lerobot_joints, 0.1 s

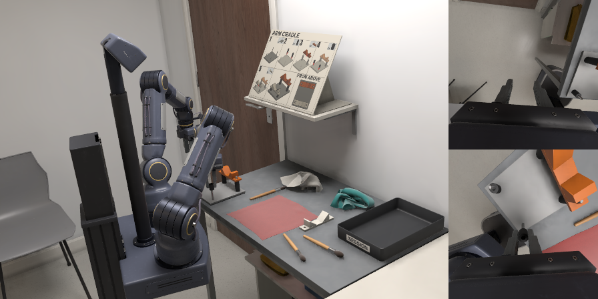R joints -47 62 28 80 -36 67 12, 279 237 81, 0 0 -100, 97 -26 0, 18. L joints 8 11 -53 98 -2 59 -43, 266 549 121, 0 -1 -100, 26 -96 1, 43. Torso joints 430. Base. Camera -104 -1548 913, 23 91 -35, 95 -28 -11
{"right_j1.pos": -47.3, "right_j2.pos": 61.6, "right_j3.pos": 27.7, "right_j4.pos": 79.9, "right_j5.pos": -35.6, "right_j6.pos": 67.0, "right_j7.pos": 12.1, "right_grip.pos": 17, "left_j1.pos": 7.6, "left_j2.pos": 11.1, "left_j3.pos": -53.0, "left_j4.pos": 97.7, "left_j5.pos": -1.6, "left_j6.pos": 58.5, "left_j7.pos": -42.8, "left_grip.pos": 39, "t1.pos": 429.7, "forward.pos": 0.0, "left.pos": 0.0, "turn_left.pos": 0.0}

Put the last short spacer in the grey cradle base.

{"right_j1.pos": -47.5, "right_j2.pos": 62.0, "right_j3.pos": 27.6, "right_j4.pos": 79.6, "right_j5.pos": -35.7, "right_j6.pos": 66.8, "right_j7.pos": 12.2, "right_grip.pos": 10, "left_j1.pos": 7.6, "left_j2.pos": 11.1, "left_j3.pos": -52.9, "left_j4.pos": 97.7, "left_j5.pos": -1.6, "left_j6.pos": 58.5, "left_j7.pos": -42.8, "left_grip.pos": 39, "t1.pos": 429.7, "forward.pos": 0.0, "left.pos": 0.0, "turn_left.pos": 0.0}
